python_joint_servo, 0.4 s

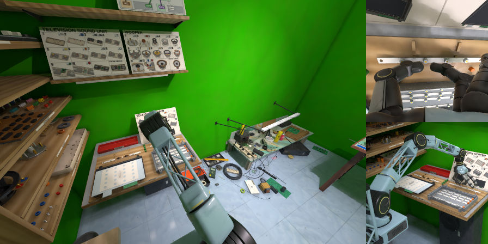R joints -14 62 -28 62 20 61 80, 929 -14 46, 0 -11 -99, 0 -99 11, 13, tips 0 -20 158, 30 124 157, 0 17 160, -30 123 159. Torso joints 505. Base. Camera 22 167 838, 77 -34 -54, -40 -91 0
arm.servo_j([-0.250, 1.085, -0.481, 1.077, 0.355, 1.059, 1.403])
arm.gripper.move(0.013)
arm.move_thumb(0.000, -0.020, 0.158)
arm.move_index(0.030, 0.124, 0.157)
arm.move_middle(0.000, 0.017, 0.160)
arm.move_ring(-0.030, 0.123, 0.159)
torso.move(0.505)
base.move(0.000, 0.000, 0.000)

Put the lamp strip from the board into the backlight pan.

arm.servo_j([-0.248, 1.105, -0.476, 1.076, 0.359, 1.039, 1.405])
arm.move_thumb(0.000, -0.019, 0.158)
arm.move_ring(-0.030, 0.125, 0.156)
